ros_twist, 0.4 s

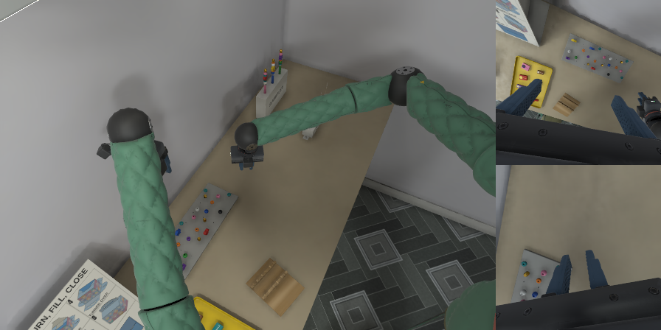R 778 -492 119, 11 -14 -98, -90 -43 -4, 24. L 889 -150 421, 0 0 -100, 0 -100 0, 110. Base. Camera 501 206 1123, 22 -56 -80, -94 -33 -2

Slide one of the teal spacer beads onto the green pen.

right_twist: {linear: {x: 0.105, y: 0.168, z: -0.033}, angular: {x: 0.31, y: 0.22, z: -0.16}}
right_gripper: {position: 0.024}
left_twist: {linear: {x: 0.000, y: 0.000, z: 0.000}, angular: {x: 0.00, y: 0.00, z: 0.00}}
left_gripper: {position: 0.110}
cmd_vel: {linear: {x: 0.000, y: 0.000}, angular: {z: 0.000}}
